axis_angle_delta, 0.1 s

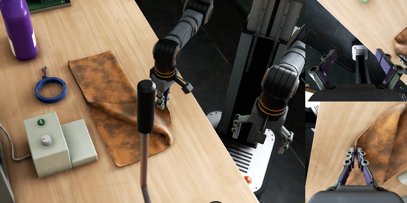R 438 -240 38, 0 0 -100, 97 -26 0, 6. L 599 84 204, 0 0 -100, 0 -100 0, 106. Camera 1313 58 1103, -61 -23 -75, -39 92 3

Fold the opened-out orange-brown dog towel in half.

right position: 0.2 0.0 0.3; rotation: 0.53 -0.85 0.00 0.5; gripper: 0.8
left position: 0.0 0.0 0.0
